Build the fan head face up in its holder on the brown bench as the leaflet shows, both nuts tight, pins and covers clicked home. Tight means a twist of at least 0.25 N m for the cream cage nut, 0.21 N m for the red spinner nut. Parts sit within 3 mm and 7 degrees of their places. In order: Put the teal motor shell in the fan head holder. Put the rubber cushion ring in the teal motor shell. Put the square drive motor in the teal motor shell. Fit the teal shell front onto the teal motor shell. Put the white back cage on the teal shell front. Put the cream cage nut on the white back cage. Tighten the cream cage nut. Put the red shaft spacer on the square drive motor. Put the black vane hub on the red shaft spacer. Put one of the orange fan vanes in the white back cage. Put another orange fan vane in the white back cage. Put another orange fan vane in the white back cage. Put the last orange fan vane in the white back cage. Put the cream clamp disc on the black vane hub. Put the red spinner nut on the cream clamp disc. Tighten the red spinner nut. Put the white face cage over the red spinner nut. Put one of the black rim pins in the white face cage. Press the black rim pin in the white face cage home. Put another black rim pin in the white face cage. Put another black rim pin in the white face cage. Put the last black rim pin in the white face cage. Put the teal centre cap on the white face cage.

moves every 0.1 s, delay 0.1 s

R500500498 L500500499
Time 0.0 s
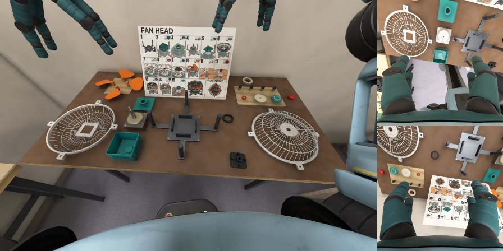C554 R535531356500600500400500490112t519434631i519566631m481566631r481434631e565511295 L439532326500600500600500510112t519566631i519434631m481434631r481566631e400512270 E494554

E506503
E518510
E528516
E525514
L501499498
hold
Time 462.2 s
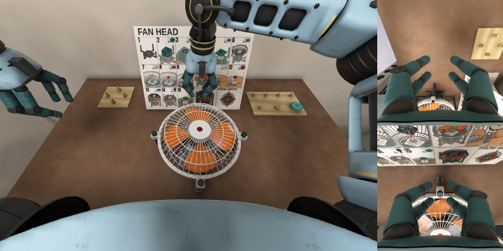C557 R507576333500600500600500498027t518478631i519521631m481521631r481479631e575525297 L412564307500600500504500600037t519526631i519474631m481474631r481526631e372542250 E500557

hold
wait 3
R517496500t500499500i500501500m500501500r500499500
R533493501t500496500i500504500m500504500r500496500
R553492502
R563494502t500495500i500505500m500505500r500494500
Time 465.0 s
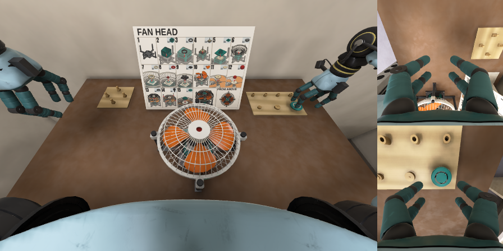C557 R618597338499600499600501498063t518461631i519540631m481540631r481460631e620545262 L411564307500600500504500600037t519526631i519474631m481474631r481526631e372542250 E500557

hold
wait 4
R499499499
R498499499
hold
hold
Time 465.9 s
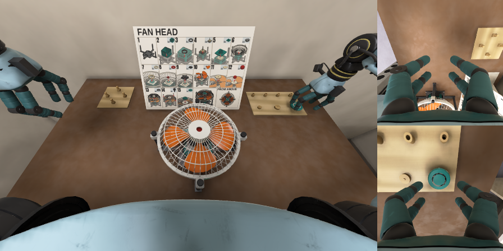C557 R620600338500600500600500498063t518461631i519540631m481540631r481460631e621545261 L411564307500600500504500600037t519526631i519474631m481474631r481526631e372542250 E500557

hold
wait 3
R499507499
R499514499
R499520499
R499519499t500506500i500494500m500494500r500506500
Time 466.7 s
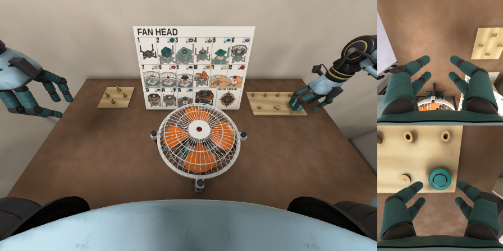C557 R619601338500600500600500498063t518461631i519540631m481540631r481460631e621546261 L411564307500600500504500600037t519526631i519474631m481474631r481526631e372542250 E500557

R499513499t500512500i500488500m500488500r500512500
R500507499i500488500m500488500r500512500
R500502499t500503499i500495499m500495499r500506499
R500501499t500506498i500489498m500491498r500510498
Rt500510497i500483496m500486496r500514496
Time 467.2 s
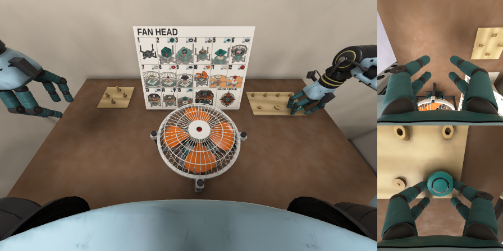C557 R619607338500600500600500498047t518469631i519532631m481529631r481471631e621547262 L411564307500600500504500600037t519526631i519474631m481474631r481526631e372542250 E500557

R500499499t500511498m500486497r500513497
R500498499t500513498i500481496m500488497r500511497
R500496499
R500491499
R500486499m500499500r500501500
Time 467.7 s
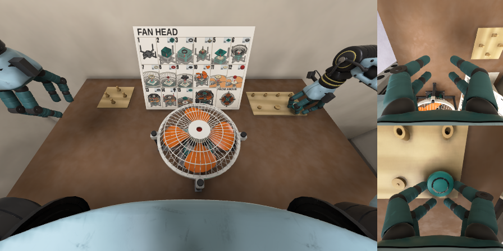C557 R619607338500600500600500498044t518471631i519531631m481514627r481486627e621547261 L411564307500600500504500600037t519526631i519474631m481474631r481526631e372542250 E500557

R499479499t500510498i500483496m500502501r500498501
R499476499t500506499i500488498m500508503r500493503
R500481499t500505500i500490499m500509503r500491503
Rr500493502
hold
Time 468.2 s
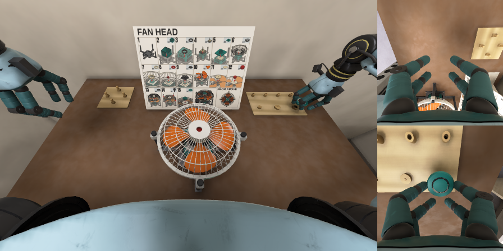C557 R619601338500600500600500498045t518470631i519531631m481517629r481484628e621546261 L411564307500600500504500600037t519526631i519474631m481474631r481526631e372542250 E500557

Ri500490498
hold
R498498498
R490489495500498500500t501508498i500488498m500498499r500502500
R480478491500495500500t501509498i500486497m500496499r500504499
R466470485500491500500t500510498i500485497m500495499r500505499
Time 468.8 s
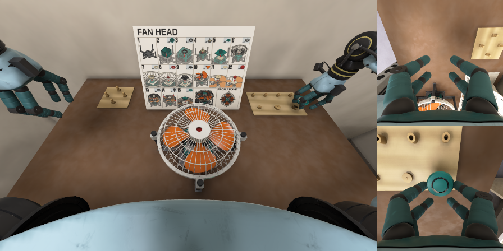C557 R618598338500600500600500499045t518470631i519531631m481522630r481479630e621545261 L411564307500600500504500600037t519526631i519474631m481474631r481526631e372542250 E500557

R455468480500488500500t500511498i500483496m500494498r500506498
R447471476500486500500t500512497i500481495m500494498r500506498
R444474475500485501500i500480495m500495498e501492494
R442477474500484501500
R442479474499484501500
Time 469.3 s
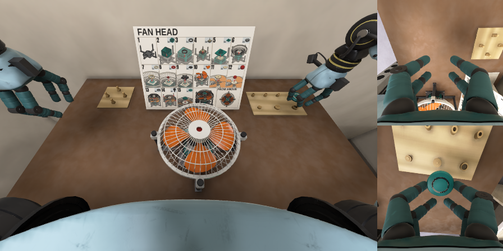C557 R603587331501600501599499513044t519471631i519531631m481515628r481485628e622544257 L411564307500600500504500600037t519526631i519474631m481474631r481526631e372542250 E500557

R441480474499483500500
R441481474499482501500
R441482474499481501500
R441484473499481501500
R440485473500481501500
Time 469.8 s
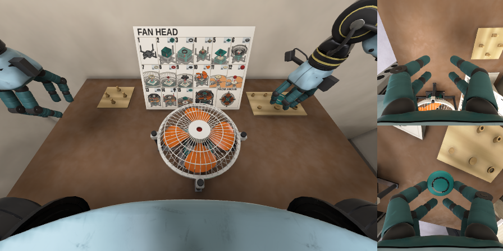C557 R575578320501600501592499540044t519471631i519531631m481513627r481487627e620540260 L411564307500600500504500600037t519526631i519474631m481474631r481526631e372542250 E500557

R440486473500481501500e484480522
R439486473500481501500e481477524
R440487473499481501500e477475526
R439488473499482501500
R440488473499483501500
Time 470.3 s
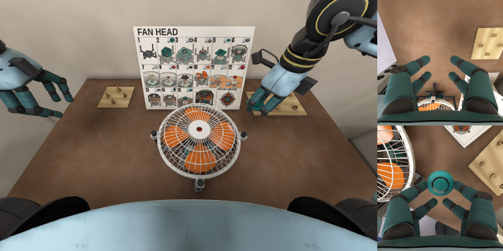C557 R550572310501600502577498564044t519471631i519531631m481513627r481487627e614531270 L411564307500600500504500600037t519526631i519474631m481474631r481526631e372542250 E500557

R439490473500484501500
R439492472500484501500
R439496472500485501500e455477527
R442501473499487501500e453480525
R453508478499490501500e461487520
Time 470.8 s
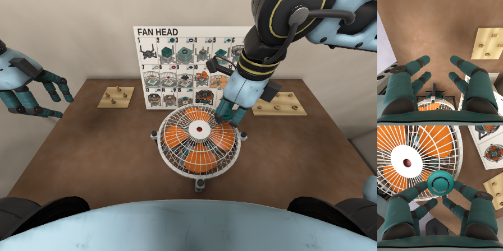C557 R524568299501600502560497580044t519471631i519531631m481513627r481487627e598521282 L411564307500600500504500600037t519526631i519474631m481474631r481526631e372542250 E500557

R466513484499493501500e471495516
R482512491i501480495
Ri501480495
Ri501480495
Rt500508499i502486497m500505502r500495502
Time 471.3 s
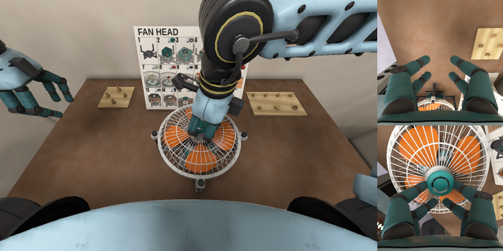C557 R511572293501600502552498586044t519471631i519531631m481513627r481487627e587518289 L412564307500600500504500600037t519526631i519474631m481474631r481526631e372542250 E500557

R500500499500500501500t500505500i502490499m500510503r500491503
Ri502490498
R501500499i502490498m500506501
Ri502490498r500498500
Ri502490498
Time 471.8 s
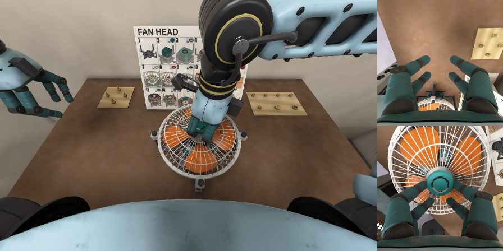C557 R510572293500600502552499586045t519470631i519531631m481521630r481480630e587518289 L411564307500600500504500600037t519526631i519474631m481474631r481526631e372542250 E500557

Ri502490498
Ri502490498
Rt500508499i502489498m500498500r500502500
Rt500509498i502487497m500496499r500503499
Rt500510498i502485497m500495499r500505499
Rt499506498i502490498m500501500r500499500
Ri502490498
R502500499t500506499i503490498
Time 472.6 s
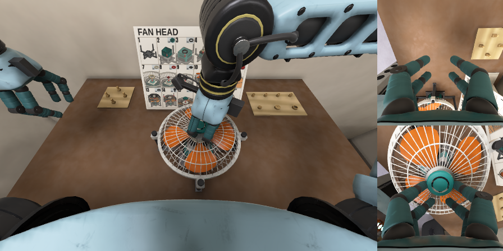C557 R510572293500600502552499586045t519470631i519531631m481519629r481482629e587518289 L411564307500600500504500600037t519526631i519474631m481474631r481526631e372542250 E500557

Ri503489498m500501500
Rt500508499i503487498m500498500r500501500
Rt500509498i503486497m500496499r500503499
Rt500510498i503484497m500495499r500505499
R501499499t500511498i503482496m500494499r500506499
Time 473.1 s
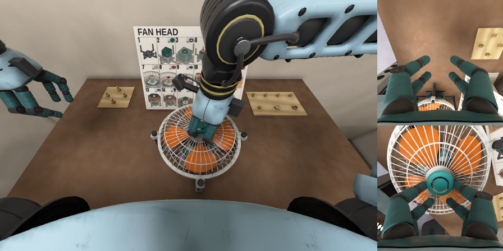C557 R511572293500600502552499586045t518470631i519531631m481520629r481480629e587518289 L411564307500600500504500600037t519526631i519474631m481474631r481526631e372542250 E500557

Rt500508499i503487497m500501500r500501500
Rt500506499i503490498m500505501r500495501
Ri503490498
Ri503490498
Rt500506499i503490498
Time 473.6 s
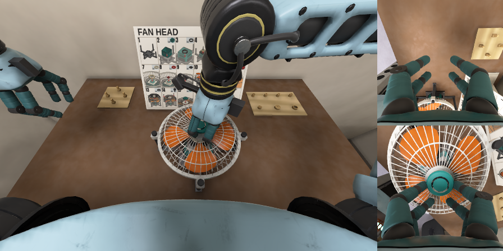C557 R511572293500600502552499586045t518470631i519531631m481520629r481480629e587518289 L411564307500600500504500600037t519526631i519474631m481474631r481526631e372542250 E500557

Rt500507499i503488498m500499500r500501500
Rt500508498i503486497m500497499r500503499
Rt500509498i503485497m500495499r500505499
R501500498t500511498i503482496m500494498r500507498
R501500498500499499500t500512498i503480495m500493498r500507498
R501501498t500508499i503485497m500501500r500499500
R501501498t500505499i503490498m500507502r500493502
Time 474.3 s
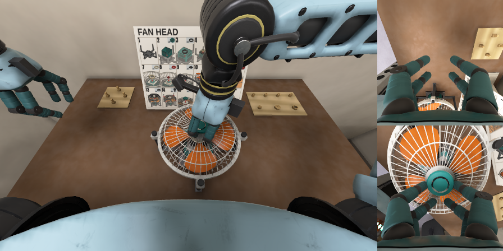C557 R511572293500600501551499586044t518471631i519531631m481515628r481485628e587518289 L411564307500600500504500600037t519526631i519474631m481474631r481526631e372542250 E500557

R501502498500500499500i503490498
R501503499i503490498
R501505499i503490498
R501505499t500507499i503488498m500499500r500501500
R501504499t500508499i503487497m500497499r500503499
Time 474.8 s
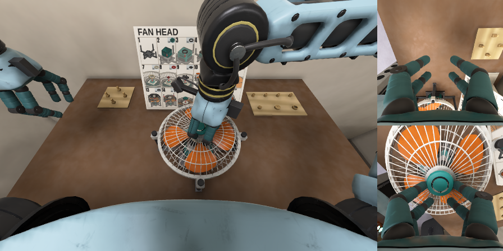C557 R511574293502600501551498586045t518470631i519531631m481522630r481479630e586518289 L411564307500600500504500600037t519526631i519474631m481474631r481526631e372542250 E500557

Rt500510499i503485497m500495499r500505499
Rt500511498i503483496m500494498r500506498
Rt500512498i503481495m500494498r500506498
Ri503480495m500495498r500505498
Ri503481495
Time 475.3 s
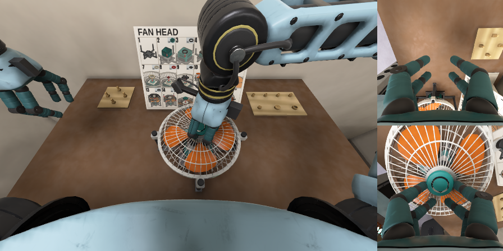C557 R511574293501600501551498586044t518470631i519530631m481515628r481485628e586519289 L411564307500600500504500600037t519526631i519474631m481474631r481526631e372542250 E500557

Rt500506499i501490498m500499500r500501500
R502501499t500501500i500501500m500502501r500498501
Rt500498500i500502500m500505501r500495501
Rt500496500i500504500m500507501r500493501
Rt500489500i500509500m500518502r500481502
Rt500486500i500511499m500519502r500481502
Rt500486500i500506500m500517502r500483502
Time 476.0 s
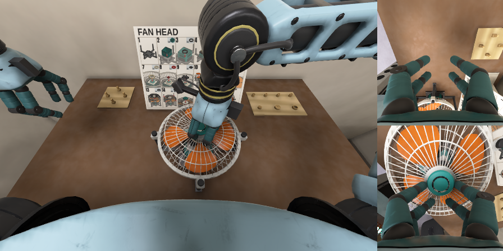C557 R511574293501600501551498586049t518469631i519534631m481519628r481482628e587519289 L411564307500600500504500600037t519526631i519474631m481474631r481526631e372542250 E500557

Rt500490500i500501500r500490501
Rt500494500i500497500m500506501r500494501
Rt500501501
R501500499t500506500i500493500m500495500r500504500
Rt500515499i500483498m500483498r500516498
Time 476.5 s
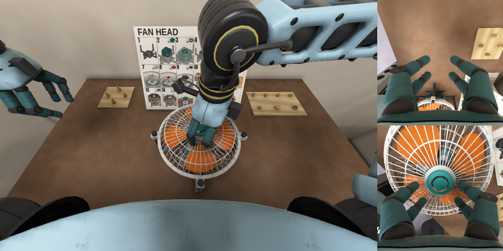C557 R511574293501600501551498586071t518453631i519540631m481538631r481464631e586519289 L411564307500600500504500600037t519526631i519474631m481474631r481526631e372542250 E500557

R501500499t500523497i500471494m500470493r500529493
Rt500522497i500474494
Rt500494501i500512501m500515502r500485502
Rt500490502i500518502
Rt500488501i500520501
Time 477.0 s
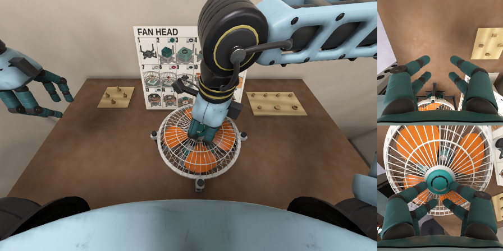C557 R511574293502600501551498586040t518469630i519526630m481515627r481485627e586518289 L411564307500600500504500600037t519526631i519474631m481474631r481526631e372542250 E500557

Rt500494501i500510501
Rt501496500i500501500
Ri500497500
hold
Rt500499500
hold
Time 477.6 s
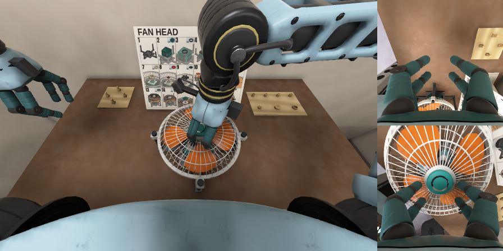C557 R511574293502600501551498586065t519459631i519540631m481539631r481462631e586519289 L411564307500600500504500600037t519526631i519474631m481474631r481526631e372542250 E500557

Rt500501500i500499500
Rr500499500
hold
Rt500502500
hold
Rt499502500r500499500
Rt499502500
hold
Rt500502500r500499500
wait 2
R501496500t500503500i500496500m500496500r500504500
R500491500t500509499i500486498m500487498r500514498
R500488500500500501500t500521496i500468492m500468492r500532492
R500488499t500526493i500462487m500462487r500538487
R501490499499500501500t500505501i500497501m500497501r500503501
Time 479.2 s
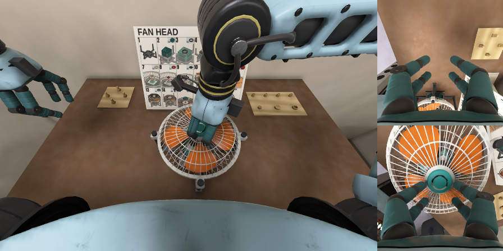C557 R511572293502600501551498586040t518470630i519527630m481527630r481473630e586518289 L411564307500600500504500600037t519526631i519474631m481474631r481526631e372542250 E500557

R501493499499500501500t500499503i500505505m500504505r500495505
Rt500497504i500508507m500507507r500492507
R501500499i500502503m500501503
R501503499t500504501i500498501m500497501r500502501
R501506499t500504500i500496500m500495500r500504500
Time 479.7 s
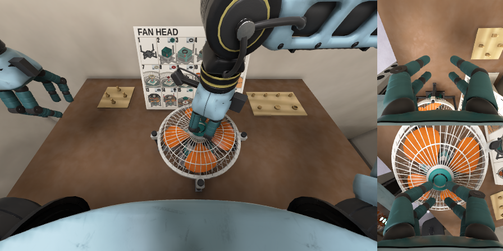C557 R510569293500600500551500586020t518480631i519517631m481516631r481483631e587518288 L411564307500600500504500600037t519526631i519474631m481474631r481526631e372542250 E500557

R501508499t500504500i500496500m500495500r500504500
R501508499t500505500i500495500m500495500r500505500
R501508499t500505500i500496500m500495500r500504500
R501507499t500505500i500496500m500495500r500504500
R501508499t500505500i500495500m500495500r500504500
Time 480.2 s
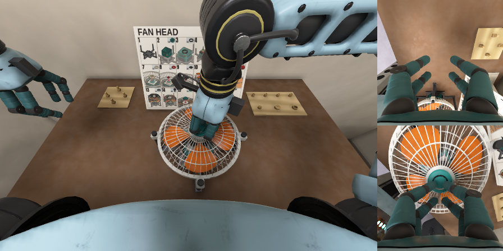C557 R510572293500600500551500586010t518486631i519513631m481510631r481488631e587519289 L411564307500600500504500600037t519526631i519474631m481474631r481526631e372542250 E500557

R502508500t500505500m500496500r500504500
Ri500495500r500504500
Rt500506500r500505500
R502509501i500494500r500504500
Rt500507499
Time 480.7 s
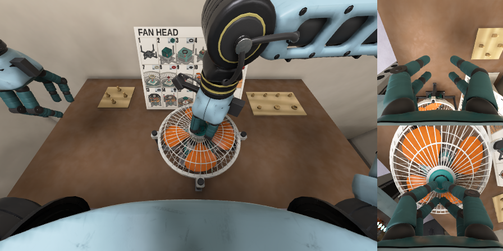C557 R510572293499600501551500586007t518488632i519511632m481506632r481492631e588519290 L411564307500600500504500600037t519526631i519474631m481474631r481526631e372542251 E500557

Rt500505498i500495498m500495498r500505498
R503507502t501510495i500486493m500485492r500515492
R507498502t500508496i500490495m500489494r500511494e502497497
R514486501t500499500i500500499m500500498r500500498e509495492
R530479503t500489502i500511502m500511500r500489500e525499484
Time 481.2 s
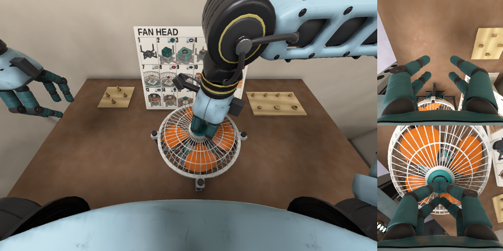C557 R511572293499600500551500586000t519494629i519506629m481506631r481494631e588519289 L412564307500600500504500600037t519526631i519474631m481474631r481526631e372542250 E500557

R546478504t500492501i500508501m500508500r500492500e538507477
R559484507t500483501i500518501m500518500r500482500e547515471
R564490509t500496500i500506500m500506500r500494500e548520467
R565493509t500487500i500515500m500515500r500485500
R565496509t500496500i500505500m500506500r500495500
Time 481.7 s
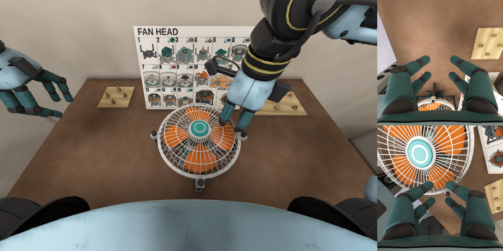C557 R529565296499600500551500586025t518479631i519520631m481520631r481480631e603522279 L411564307500600500504500600037t519526631i519474631m481474631r481526631e372542250 E500557

R565497508t500484500i500516500m500516500r500484500
R566498509t500496500i500505500m500505500r500495500
R566499509t500486500i500515500m500515500r500485500
R566500509t500490500i500512500m500512500r500488500
R566501509
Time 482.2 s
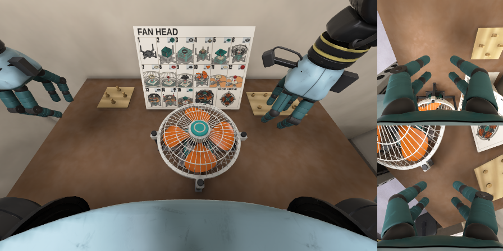C557 R556564300499600500551500586050t518467631i519532631m481533631r481468631e618535262 L411564307500600500504500600037t519526631i519474631m481474631r481526631e372542250 E500557

R564501509
R559501508
R551501507
R534501504
hold
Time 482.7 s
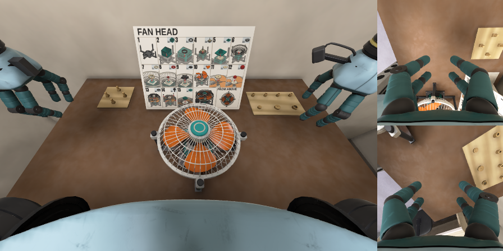C557 R580564303499600500551501586069t518458631i519543631m481543631r481457631e624544249 L411564307500600500504500600037t519526631i519474631m481474631r481526631e372542250 E500557

hold
hold
hold
hold
hold
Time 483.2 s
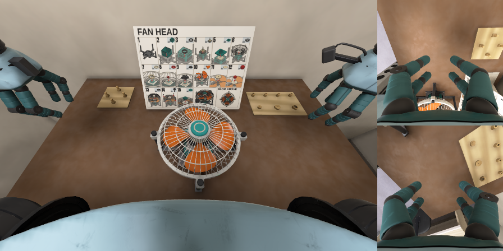C557 R586564304500600500551500586069t518458631i519543631m481543631r481457631e624545248 L411564307500600500504500600037t519526631i519474631m481474631r481526631e372542250 E500557

hold
R499499499
hold
hold
hold
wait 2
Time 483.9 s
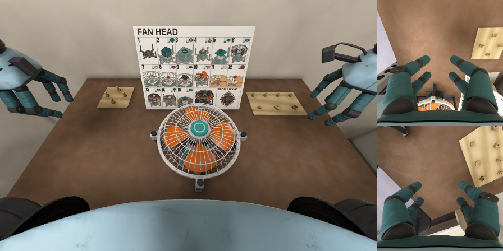C557 R586564304500600500551500586069t518458631i519543631m481543631r481457631e624544248 L411564307500600500504500600037t519526631i519474631m481474631r481526631e372542250 E500557

hold
hold
hold
hold
hold
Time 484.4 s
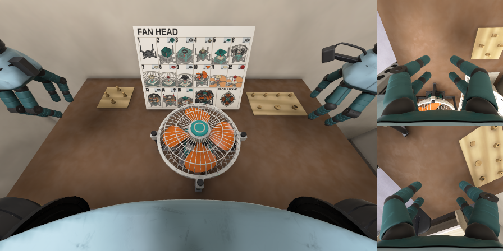C557 R586564304500600500551500586069t518458631i519543631m481543631r481457631e624544248 L411564307500600500504500600037t519526631i519474631m481474631r481526631e372542250 E500557

done
